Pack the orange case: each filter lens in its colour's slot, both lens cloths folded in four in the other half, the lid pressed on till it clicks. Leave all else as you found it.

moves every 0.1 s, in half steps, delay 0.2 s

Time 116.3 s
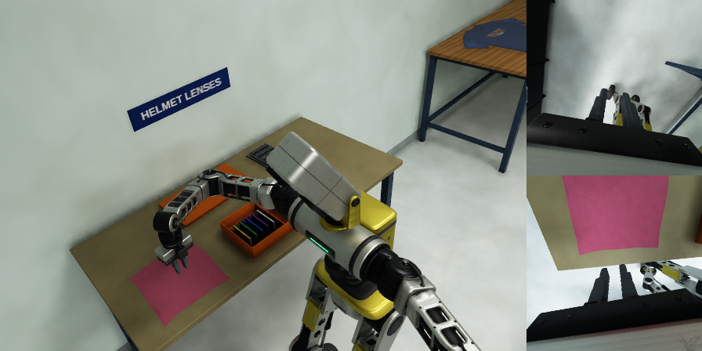C537 R401760463500600500564500577020e421723526 L511765334500600500421500562025e583710339

R502498501 L500498500 B529501524
B522500518
R501498506 L499498502498502499500 B514500511
B507500505
R502500501 L502500501500500500500 B502500499
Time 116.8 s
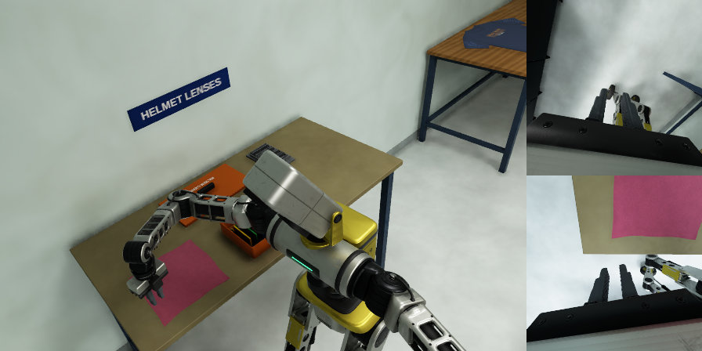C537 R390760439500600500557500582020e405723507 L510765321500600500416500554025e581710334

L502500501 B501500492
B502500484
B505500476
R499500502 B506500469
L497500500 B507500462
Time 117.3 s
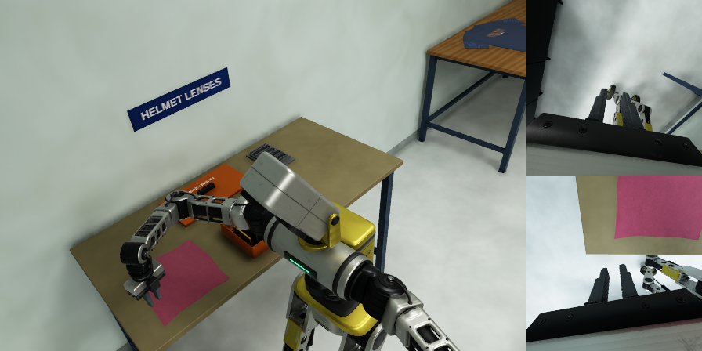C537 R389760442500600500559500581020e407723511 L505765321500600500418500557025e575710330

B508500456
B510499449
R499502502 B511499443
B511499438
B512500433
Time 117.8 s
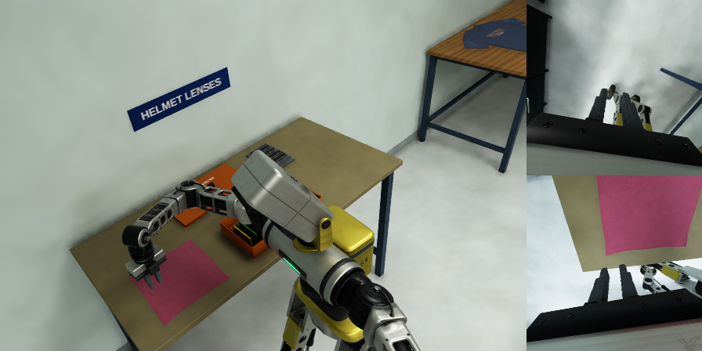C537 R386760462499600500572501570020e416723528 L481765323500600500428500570025e549710320

L500500500 B513499429
R500500500 B514499425
B514499422
R502500501500502500500 B514499419
B515499418
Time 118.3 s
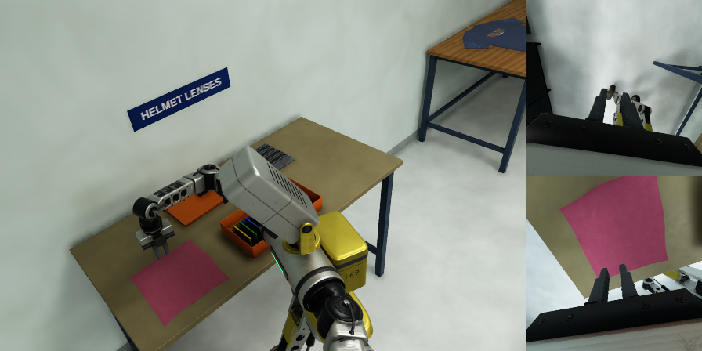C537 R388760494500600500587500548020e435723550 L443765334500600500449500586025e507710313

L499500502 B515499417
L499500502 B515499416
B515499416
B515499417
B515499419
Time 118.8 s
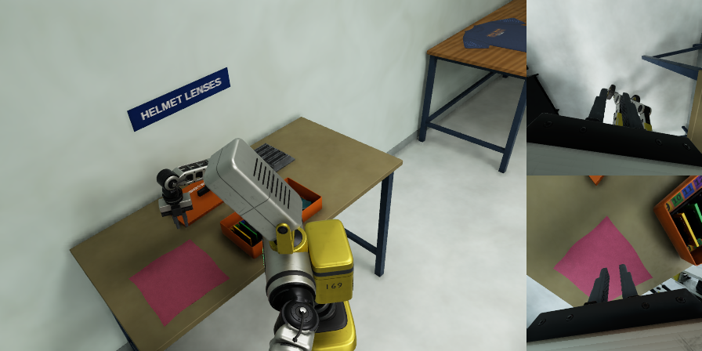C537 R402760529499600500598501518020e464723567 L404765360500600500478500598025e459710320

B515499422
B514499425
B513499428
B512499432
B511499437
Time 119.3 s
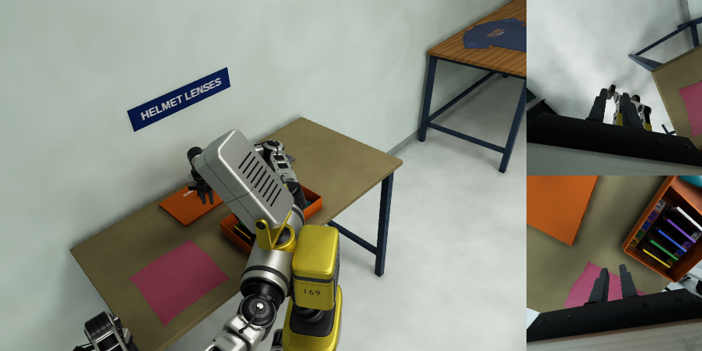C537 R423760556499600500599501488020e494723575 L376765394500600500508500600025e418710340

B510499443
L501500498 B509500449
R498500499 B508500455
L500500497 B507500462
B506500469
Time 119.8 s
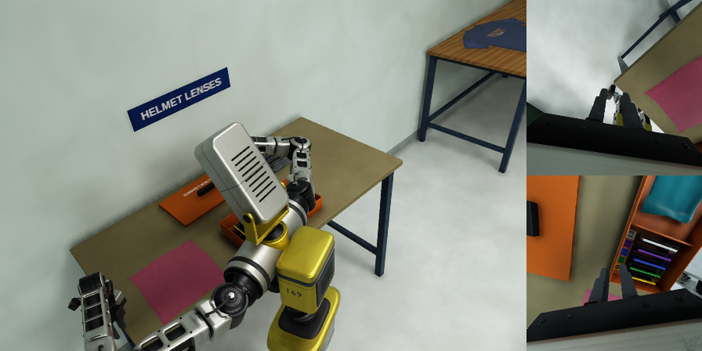C537 R445760572499600500594501467020e516723575 L363765424500600500530500595025e393710361

B505500476
B503500483
R497498500500498500500 L500500497 B501500490
hold
hold
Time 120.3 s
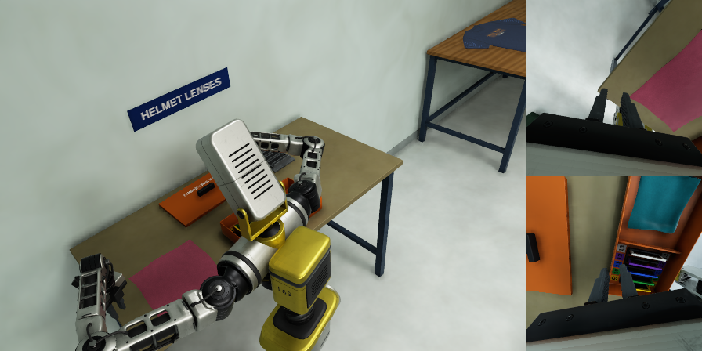C537 R455760577500600500591501458020e525723573 L359765437500600500539500592025e384710370

hold
hold
R480504474500506500530 L503504518500486500525
R460508444500512500500 L505506538500472500500
R445514425500516500500 L507508552500462500500
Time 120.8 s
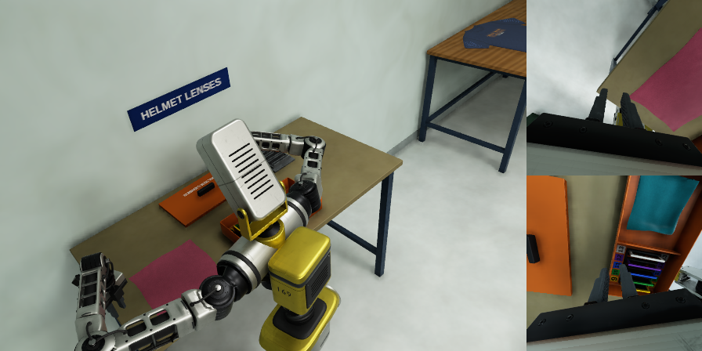C537 R454760577499600500591501458020e523723574 L360765438500600500538500593025e384710371

R440516415500518500500 L509508556500458500500
R440516412500518500500 L511508560500454500500
R441516411500518500500 L509506562500452500500
R442516412499520502500e422494491 L509508562500452500500
R441514414499520502500e419490486 L509510562500452500500
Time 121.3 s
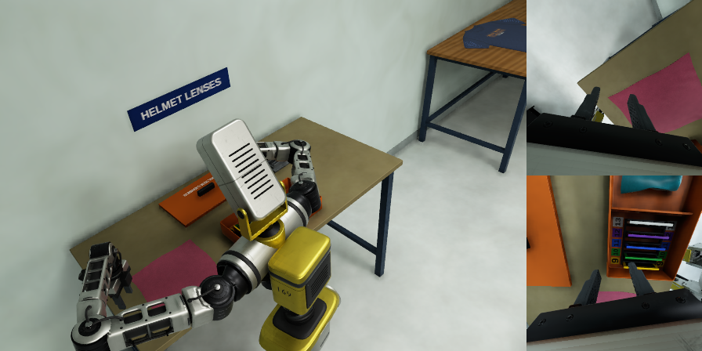C537 R439764555500600501583501445050e504727574 L362767452500600500501500600050e378708384

R441512414500520500500e414498479 L508512563502452501500
R440514412500518500500e410506471 L507514562502452501500
R438518414499518502500e414508464 L506524556500456500500e492496555
R441524417499518502500 L505534551500460500500
R453542428499514502500 L506542541502468501500
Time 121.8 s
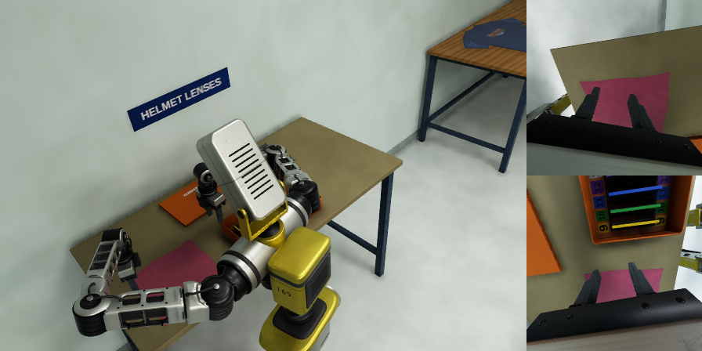C537 R423768532500600501572501431050e480727567 L364771469500600499457500590050e374707400

R466560444500510500500 L506548531502476501500
R480568468500506500500 L502548520501484498500
R490564487499504502500 L501546511501492498500
R497540495 L500528503
hold
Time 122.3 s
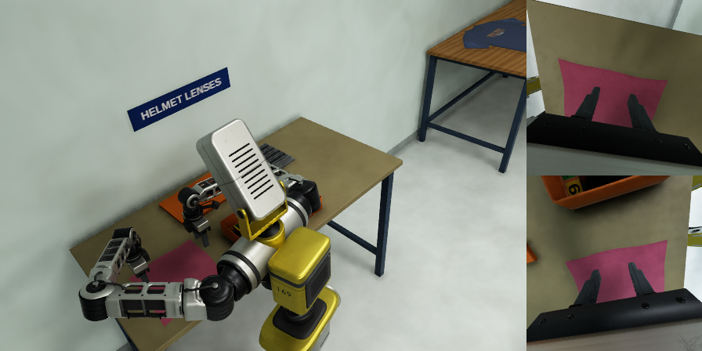C537 R412782517500600501564500423050e470734560 L365783478501600499437501577050e373712409

L500500500
hold
R500500503
hold
hold
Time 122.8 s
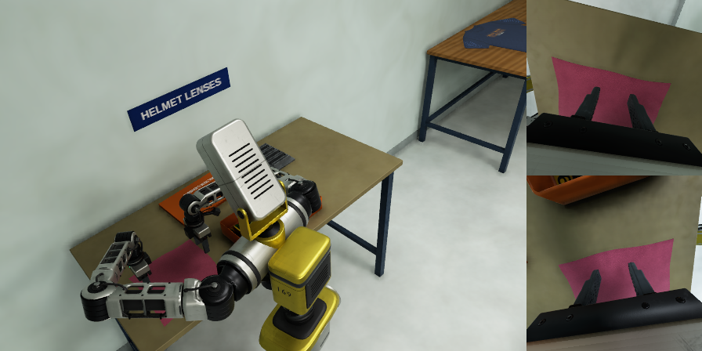C537 R412785516500600500564500423050e470735560 L366785478500600500437500577050e373712409

hold
R498528499 L497528500
R494556498 L494556501500498500500
R493570497 L494570501
R495568496 L497568500
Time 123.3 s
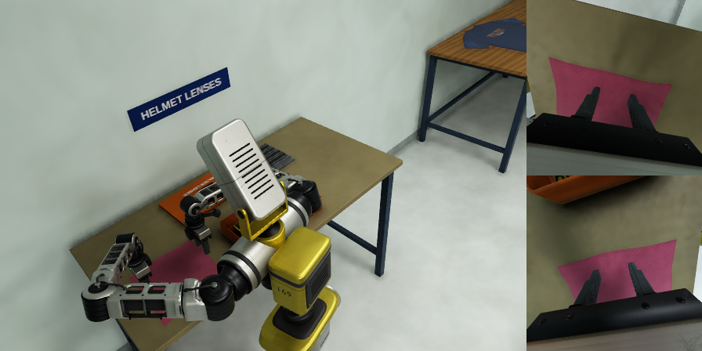C537 R412791516500600500564500423050e470738559 L365791478500600500436501577050e373715410

R498552496 L500554500
R498534499 L500534500
R497516500 L498516499
R500506500
hold
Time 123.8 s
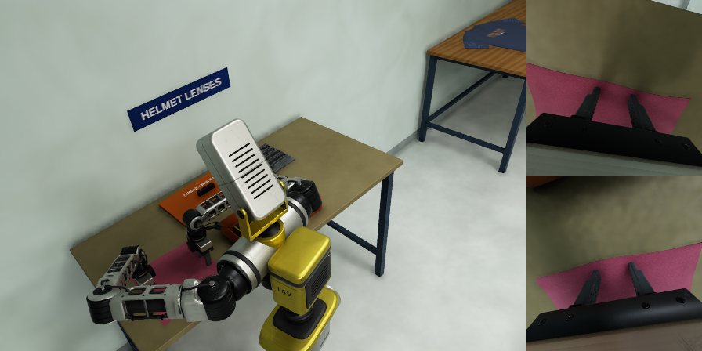C537 R411802516500600500564500423050e470743557 L365802478500600500436500577050e373721412

hold
R500506500500500500490 L500508497500500500490
R500506500500500500490 L500508497500500500490
R500506500500500500490 L500508497500500500490
R499506502500500500490 L498508499500500500490
R500506503501500498490 L498508499500500500490
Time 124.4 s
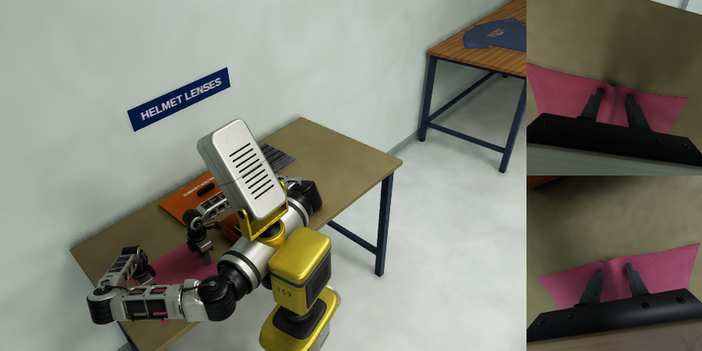C537 R411802516499600500564500423032e470743557 L365802478500600500436500577033e373721412

R502506501501500498490 L500508500498500499490
R502506501500500500490 L501508498498500499490
R502506501500500500490 L501508498500500500490
R500506503500500500494 L500508497500500500493
R499506502500500500495 L500508497498500499494
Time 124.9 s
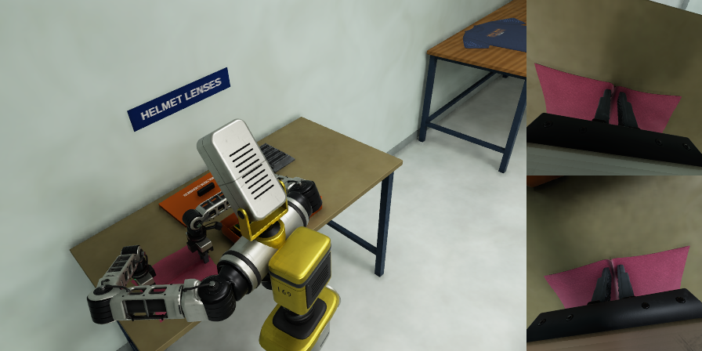C537 R411802516499600500564500423011e470743557 L365802479499600500436500577012e373721412

hold
hold
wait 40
R505482497 L504484495
R508456493e502494504 L508458491e499472482
R510430488e497470507 L511432486e504458473
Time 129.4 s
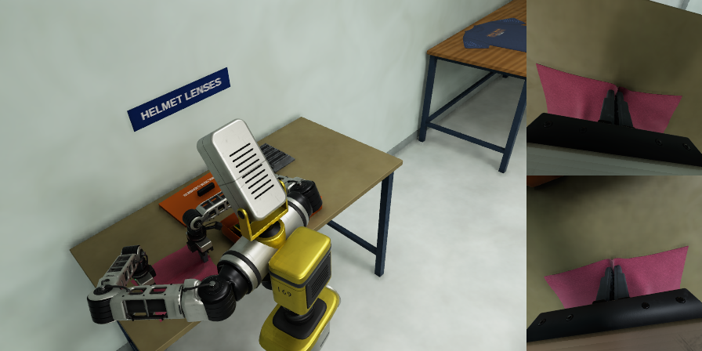C537 R411802516499600500564500423003e470743557 L365802478500600499436500577003e373720412

R518420481 L518418481
R519414479 L520412478
R520412478 L522412476
R519410477 L522412479
R518416478e487438503 L519416479
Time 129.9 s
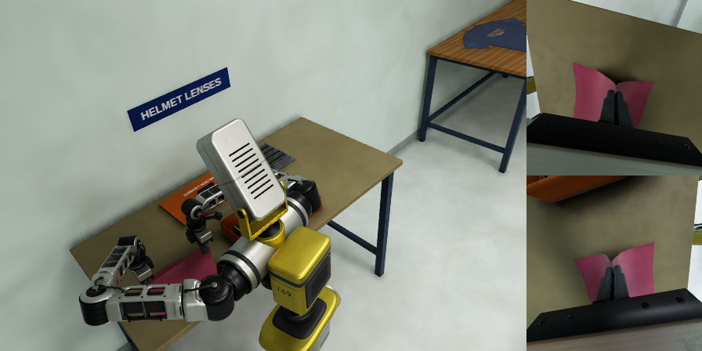C537 R415782511499600500564501423003e469733559 L369782474500600500436500577003e373709403

R508432491e492436504 L508432491500500500500
R493456505e497448503 L495456506
R478502524e502476501 L479502526e497494529
R467546538e503506503 L467544538e492512545
R462566544 L463568542e491526549
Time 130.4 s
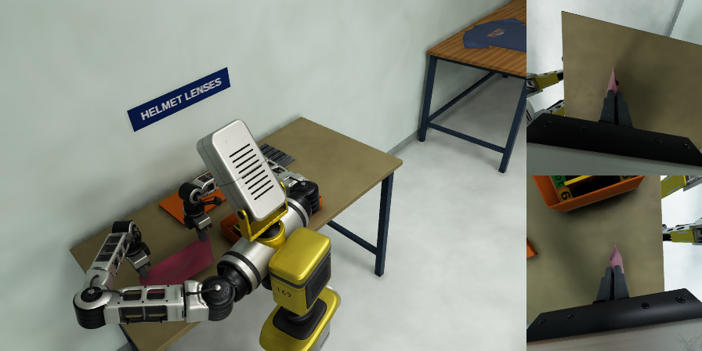C537 R416765509499600500564501423003e467720560 L371765472499600500436500577003e375704401

R462566544 L465570544
R463564542 L466568542
R464564541 L464566541
R463564539 L463566542
R464564541 L462562544
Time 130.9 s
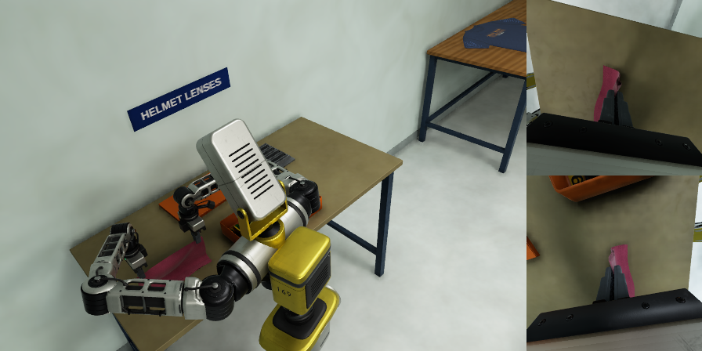C537 R407781521500600500564500423003e467728559 L361782483500600499436501577003e373712416

R463556542 L462556544
R463548542 L462546544
R463538542 L460536543
R462528544 L460528543
R464518541 L463520539
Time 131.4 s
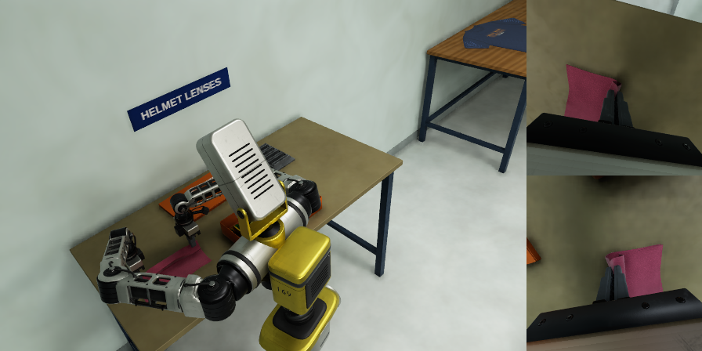C537 R397797532500600500564500423003e464734556 L351797495500600499436501577003e376723432

R471512536 L469512534
R484504520 L482506522
R495500506 L494502508
hold
hold
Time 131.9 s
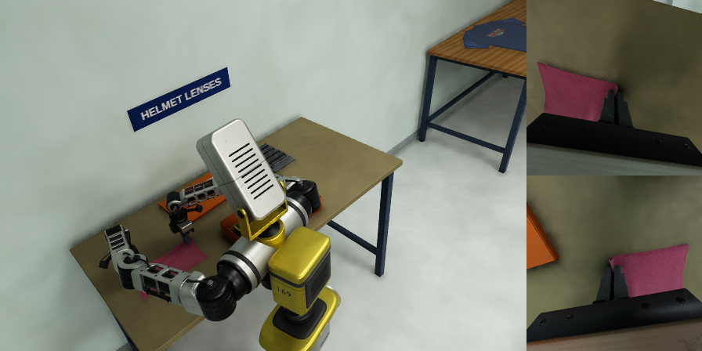C537 R390800540500600500564500423003e460735552 L344801503500600500436500577003e382728445

R500500500500500500517 L500500500500500500517
hold
R500500500
hold
R499500502 L499500502
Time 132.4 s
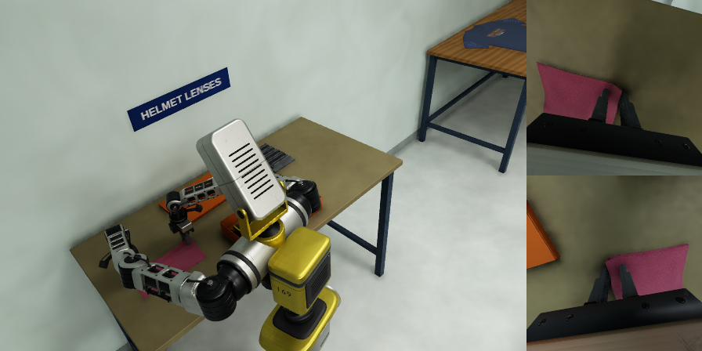C537 R390800540500600500564500423020e460735552 L344801503500600500436500577020e382728444

R494484508 L494482508
R487460516 L487460516
R488440508500508500500 L489436507
R491430492500520500500 L499424492
R490446474501536498500 L506430461
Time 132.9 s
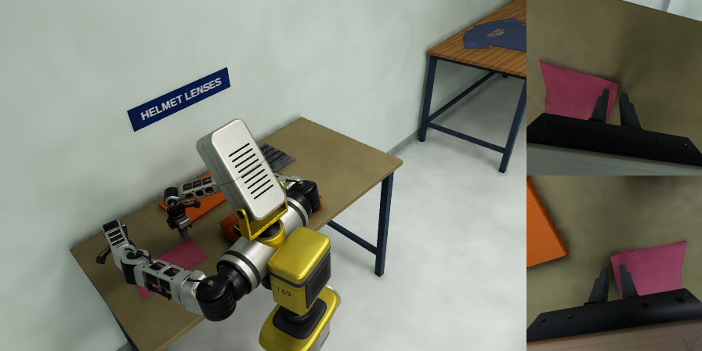C537 R388793543500600500562500422020e459731552 L342793505500600500436500577020e383725447

R486472463500552500500 L513448433
R481492456500562500500 L518458411
R482498455500568500500 L522458402e476454380
R481498454500568500500 L525458399
R481500454500568500500 L526458398
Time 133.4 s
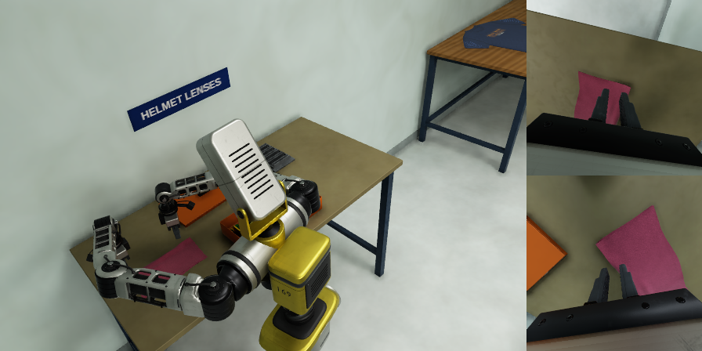C537 R384785533500600500518500402020e455728548 L346778487499600500436499577020e374712421

R479500452500568500500 L525460396
R479502452500568500500 L523462395
R481500454502570501500 L523462398
R481500454502570501500 L525462399
R484500456500564500500 L524464406
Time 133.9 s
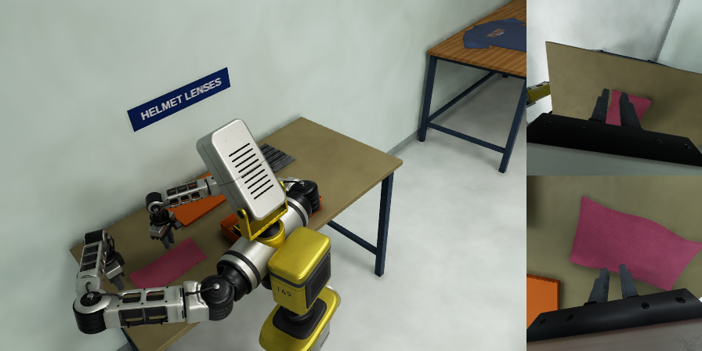C537 R378785520500600501456501410020e448728538 L352767459499600500436499577020e376706391

R486500463500556500500 L521468417
R490500477499538502500 L514480444
R496500489499516502500 L507492475
hold
hold
